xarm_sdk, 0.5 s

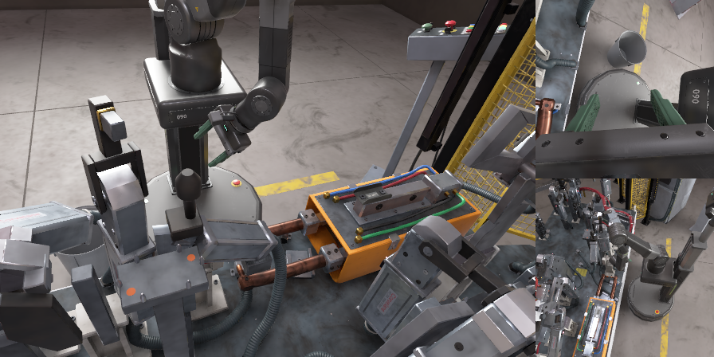R 314 -39 797, -36 -51 -78, -82 -22 52, 72. Camera 1005 -216 1352, -66 35 -67, 38 92 10
arm.set_servo_cartesian([314.2, -38.9, 797.1, 146.2, -19.8, -62.0])
arm.set_gripper_position(556)

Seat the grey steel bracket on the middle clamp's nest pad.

arm.set_servo_cartesian([376.8, 94.2, 815.4, 162.2, -20.3, -70.2])
